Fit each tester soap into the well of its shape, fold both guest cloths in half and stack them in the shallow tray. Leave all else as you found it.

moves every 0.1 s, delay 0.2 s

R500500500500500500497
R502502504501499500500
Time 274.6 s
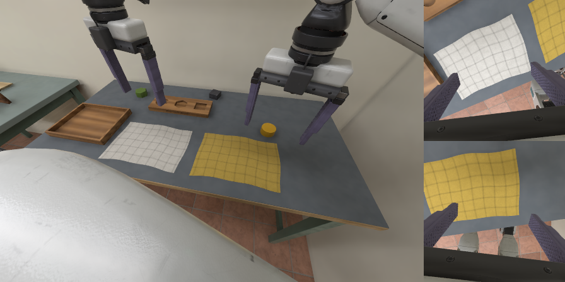C550 R539570315499600502589501454128e588525265 L449559343499600500589501454128e389499298

R505506509502497499491e501493498
R509510516503495499500e501493498
R512513523504492499488e501501500
R515516528505491499500e500507502
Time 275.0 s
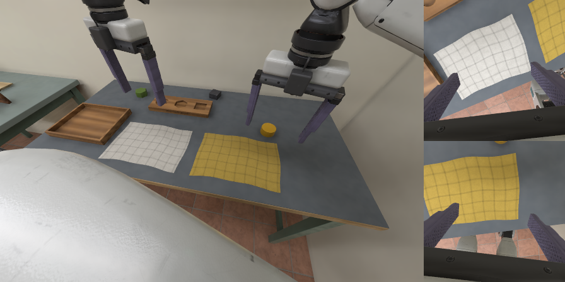C550 R540572318500600504590501457119e588523265 L449559343499600500589501454128e389499298

R515518530506490498493
R516518530507490498500
R515516531507490498494
R516517531506490498500
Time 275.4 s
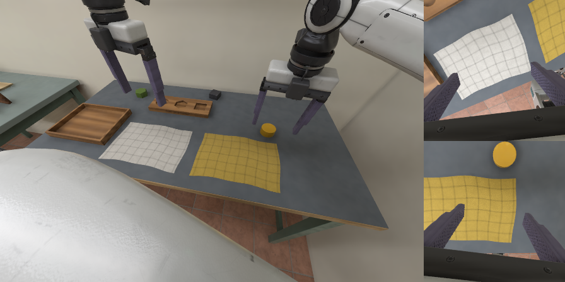C550 R546579330501599511595502470106e587526266 L449560342499600499589501454128e389500298

R515517531506490498494
R515517530507491498500
R514516529507491499496
R512513524505492499500
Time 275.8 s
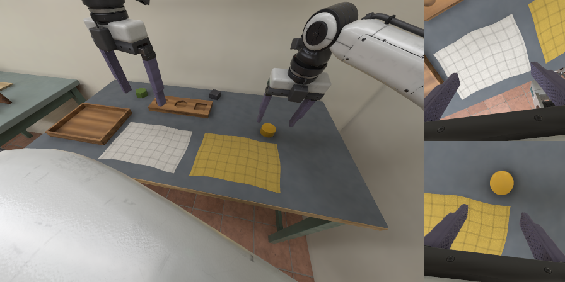C550 R554587344501598520599502485094e586530267 L449559343499600500589501454128e389500298

R509510518504494499500
R505506511503497499500
R502502505
hold
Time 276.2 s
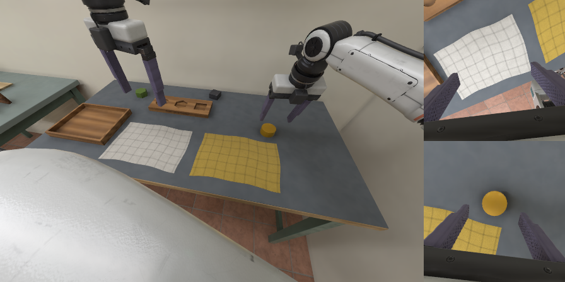C550 R558592353500597526600501496090e584534268 L449559343499600500589501454128e389500298

hold
R500500500
R501504501
R500509501500500500497
R499514502500500500507e499504500
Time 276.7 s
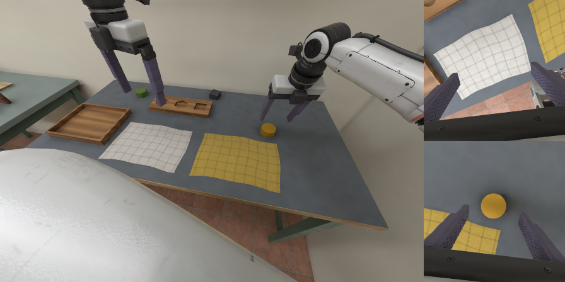C550 R559593354501596527600501496090e584535268 L449559343499600500589501454128e389500298

R499517504500500500504e498505500
R500519505
R500521505500499500490
R501522504501500500495
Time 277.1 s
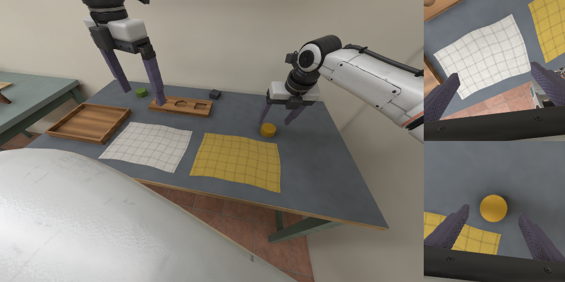C550 R559599356500596527600501496087e583537269 L449559343499600500589501454128e389500298

R500519504501500500493
R500515503
R500511503
R500506501
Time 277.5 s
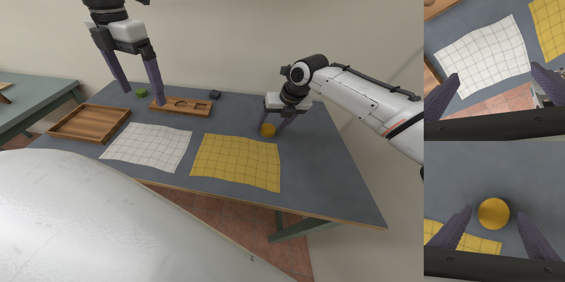C550 R559608357500596527600501496082e581541270 L449560343499600500589501454128e389500298

R500502500
hold
hold
hold
hold
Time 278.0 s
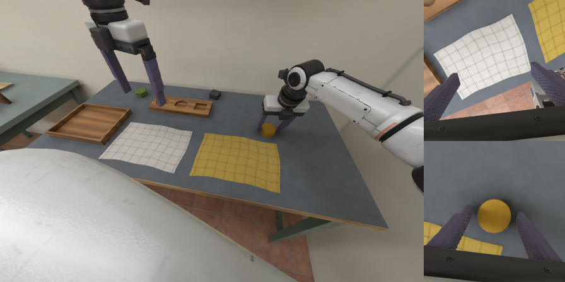C550 R559610358500596527600501496080e581543270 L449560343499600500589501454128e389500298

R500501500500500500495
R500502500
R500502500
hold
R500500500500500500495
hold
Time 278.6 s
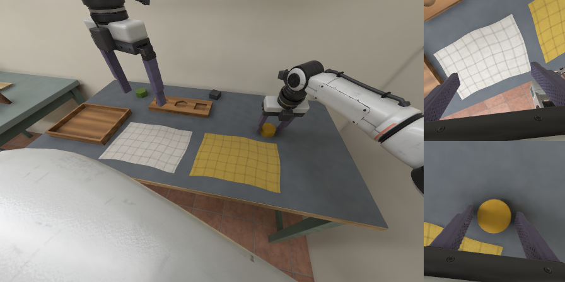C550 R559611358500596527600501496075e581543270 L449560343499600500589501454128e389500298

R500500500500500500495
hold
R500500500500500500495
hold
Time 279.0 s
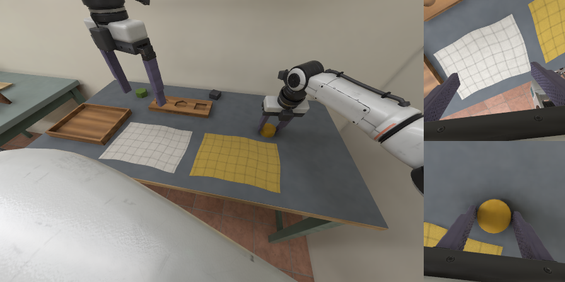C550 R559611358500596527600501496065e581543270 L449560343499600500589501454128e389500298

R500500500500500500495
hold
R500500500500500500495
hold
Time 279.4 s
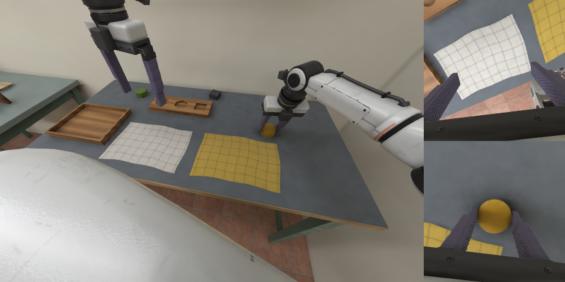C550 R559611358501596527600501496058e581543270 L449560343499600500589501454128e389500298

hold
R500493500
R499485499
R498476498
R497472497
R494472494500499500500
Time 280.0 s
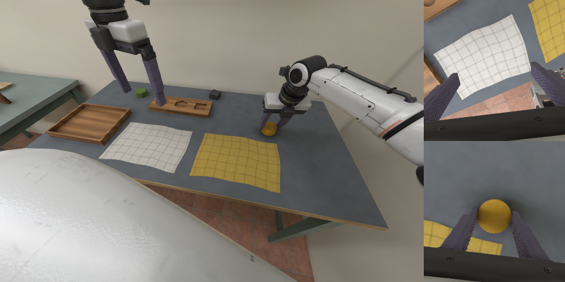C550 R558607357501596527600500496058e581542270 L449560343499600500589501454128e389500298

R491475491e505484498 Le500500499
R484477488500498500500
R478478486499498500500
R474482483499498500500
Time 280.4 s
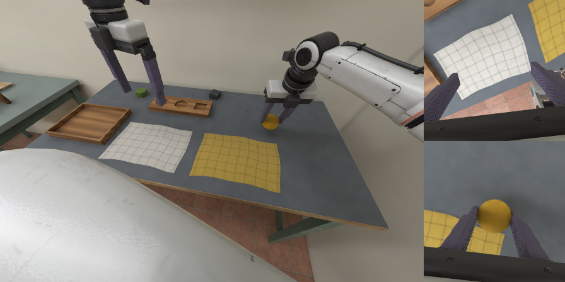C550 R555595354500596528600500497058e583536269 L449559342499600499589501454128e389499298

R472485482
R475490485500499500500
R481494488
R490498493499499501500
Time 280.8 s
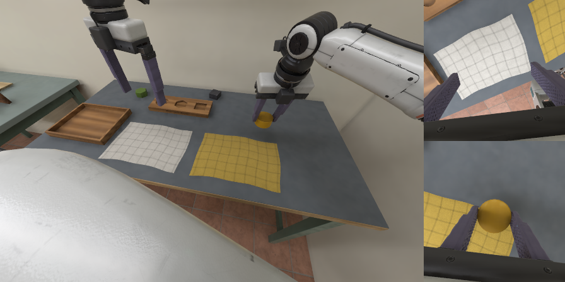C550 R544587347500596528600500500058e583531268 L449559343499600499589501454128e389499298

R497499498
hold
hold
hold
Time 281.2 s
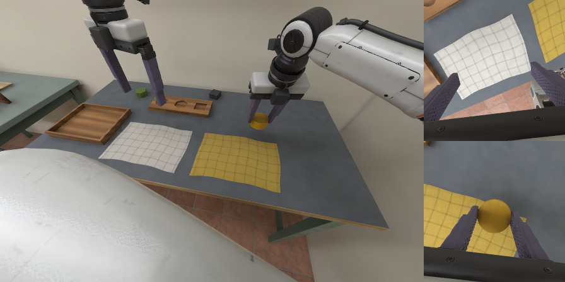C550 R540586345499596527600501501058e583531269 L449559343499600500589501454128e389499298

B500500503
B500500509
B500500515
B500500521
R499500500 L499500500 B500500527
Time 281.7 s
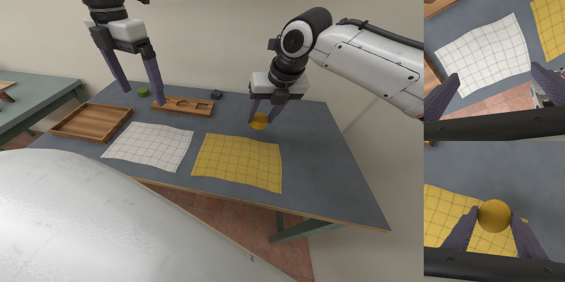C550 R540586345499596527600501501058e583531268 L449559343499600500589501454128e389499299

B500500533
B500500539
B500500544
B500500549
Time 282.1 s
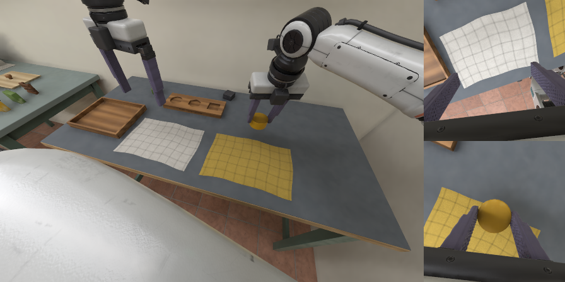C550 R540586345499596527600501501058e583531267 L448559343499600500589501454128e390499299

R499499500 B500500554
L499500499 B500500559
B500500563
B500500567
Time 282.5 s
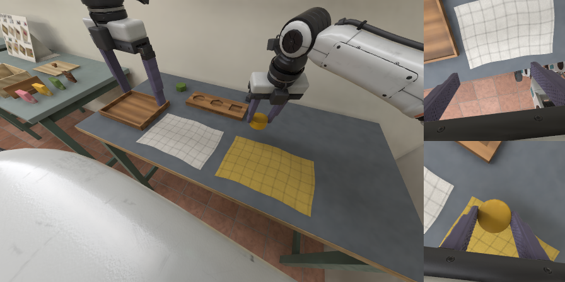C550 R540586345499596527600501501058e584531267 L448559342499600500589501454128e390499300

B500500571
R500500501 B500500574
R500500501501499500500 B500500577
B500500580
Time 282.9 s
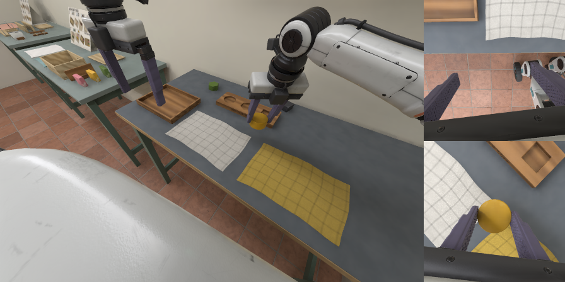C550 R540586345499596527600501501058e584531266 L448559342499600500589501454128e391500300

B500500582
R499499499 B500500583
L499500500 B500500584
B500500584
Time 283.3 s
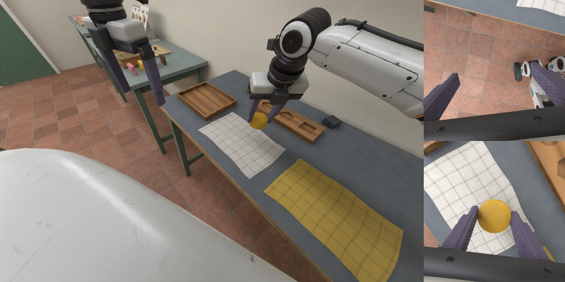C550 R540586345499596527600501502058e584531266 L448559342499600500589501454128e391500301

B500500584
B500500585
B500500584
B500500583
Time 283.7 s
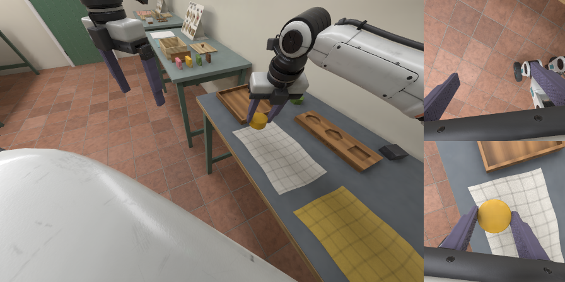C550 R540586345499596527600501502058e584531266 L448559342499600500589500454128e391500301

B500500581
B500500579
B500500576
B500500573
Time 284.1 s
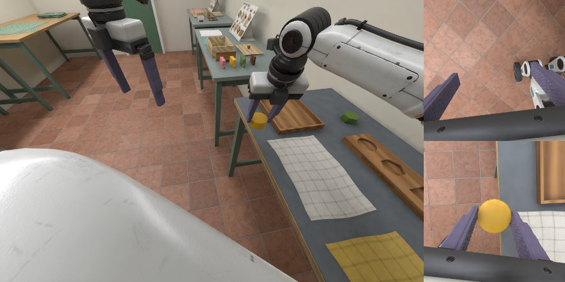C550 R540586345499596527600501502058e584531266 L448559342499600500589500454128e391500301

B500500570
B500500567
L501500500 B500500563
R501500500 B500500558
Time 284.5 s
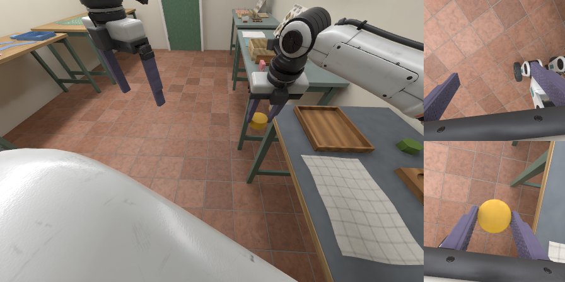C550 R540586345499596527600501502058e584531266 L448559342499600500589500454128e390500300

B500500553
B500500548
B500500543
B500500537
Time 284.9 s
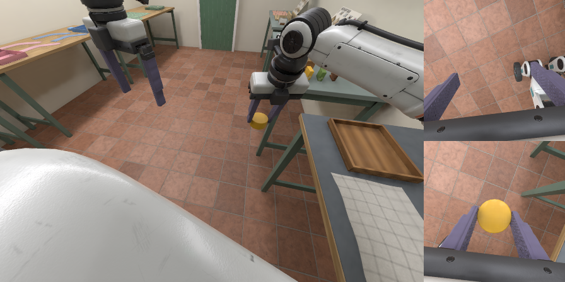C550 R540586345499596527600501502058e584531267 L448559342499600500589501454128e390500300

B500500531
R501500500500501500500 L501500500 B500500526
B500500520
B500500514
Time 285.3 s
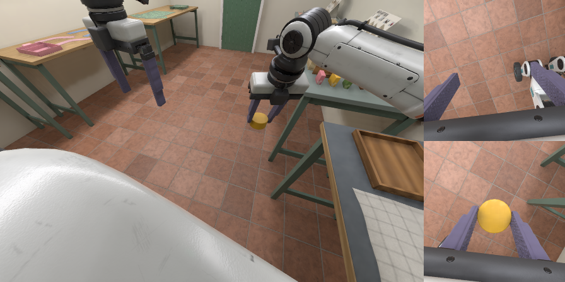C550 R540586345499596527600501502058e583531268 L448559342499600500589501454128e389500299

R501499499 L501500500 B500500507
B503500502
B513500500
B527500500
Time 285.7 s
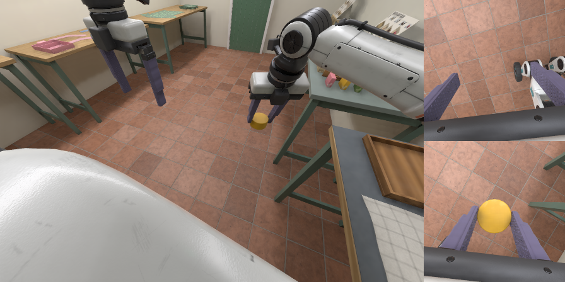C550 R540586345499596527600500501058e583531269 L449559342499600500589501454128e389499298

B541500500
R501502502 B552500501
B557500501
L500500501 B557500500
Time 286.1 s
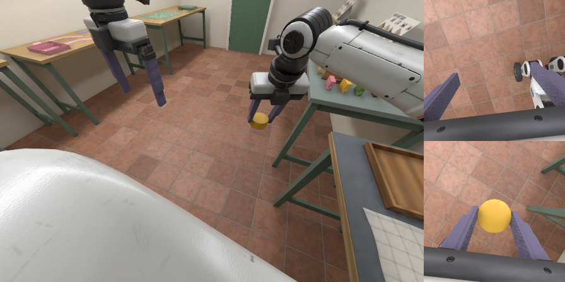C550 R540586345499596528600500501058e582531266 L449559342499600500589501454128e387499296

B553500500
B545500500
B533500501
B518500500
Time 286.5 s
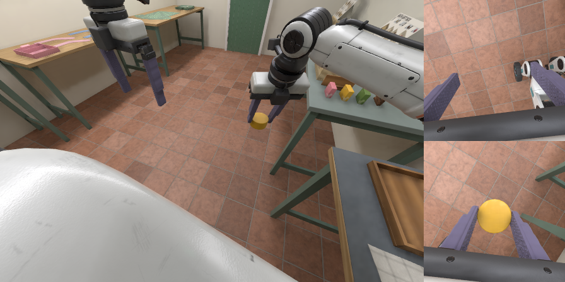C550 R540586345499596527600501501058e582531266 L449559342499600499589501454128e387499295

hold
hold
hold
hold
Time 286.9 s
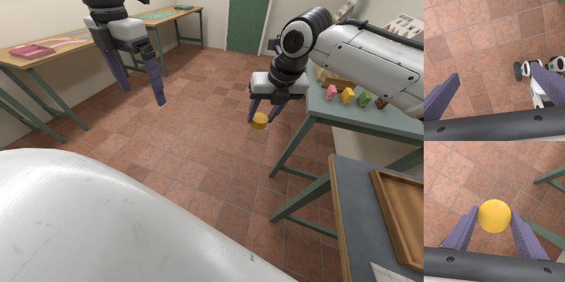C550 R540586345499596527600501501058e583531269 L449559343499600499589501454128e389499298

hold
hold
hold
B500500499
B501500494
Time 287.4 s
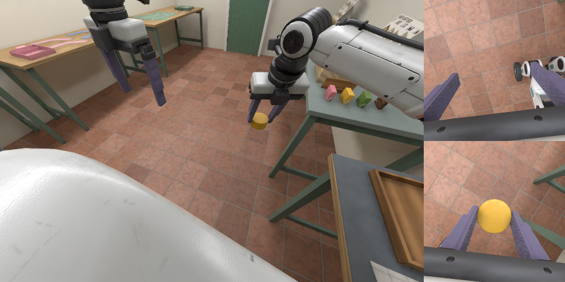C550 R540586345499596527600501501058e583531269 L449559343499600500589501454128e389499298

B503500487
B505500479
R501500500 B506500472
R501500500 L501500500 B507500466
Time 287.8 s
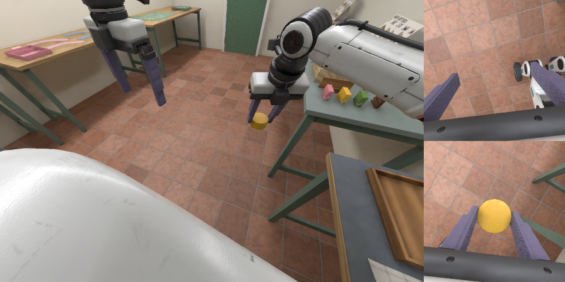C550 R540586345499596527600500501058e583531269 L449559343499600500589501454128e389499298

B508500459
R501500500 B510499452
L501500501 B511499447
B512499442
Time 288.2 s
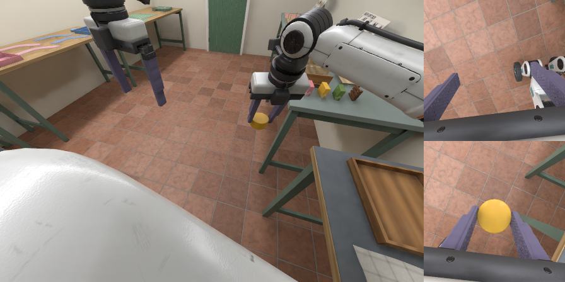C550 R540586345499596527600501501058e583531269 L449559343499600499589501454128e389499298

B513499436
B514499431
R501500500 L501500500 B515499428
B516499425
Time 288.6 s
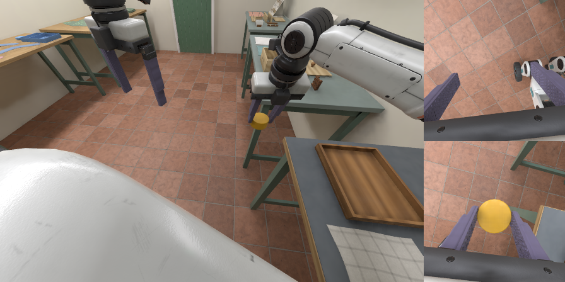C550 R541586345499596527600501501058e584531268 L449559343499600499589501454128e389499298

B517499421
B517499419
B517499418
B517499417
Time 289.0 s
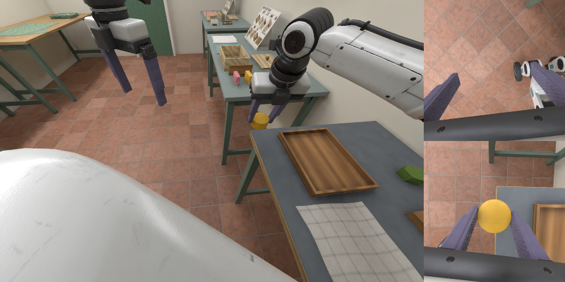C550 R541586345499596527600501501058e584531268 L449559343499600499589501454128e389499298

B517499416
B517498417
B517498418
B517499419
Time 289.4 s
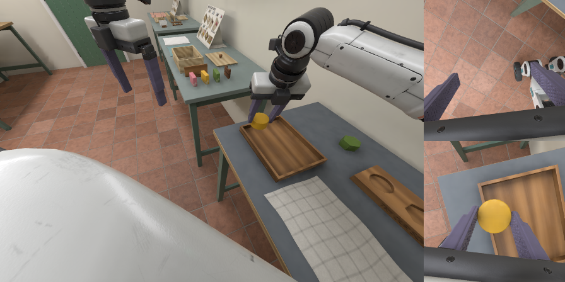C550 R541586345499596527600501501058e584531268 L449559343499600499589501454128e389499298

B516499422
B516499425
B515499428
B514499432
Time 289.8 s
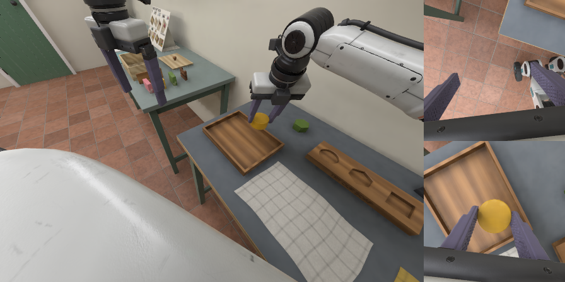C550 R541586345499596527600501501058e584531268 L449559343499600499589501454128e389499298

B513499437
B512500442
B511500447
B510500453
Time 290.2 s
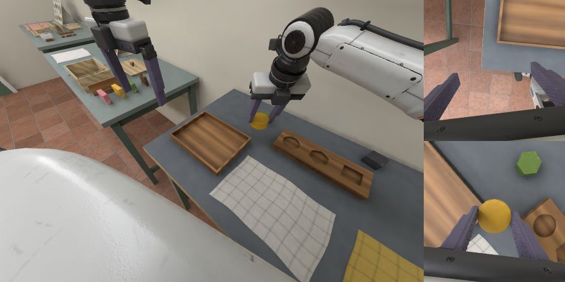C550 R541586345499596527600501501058e583531268 L449559343499600499589501454128e389499298

B509499460
L499500499 B507499466
R499499500 B505500473
B504500480
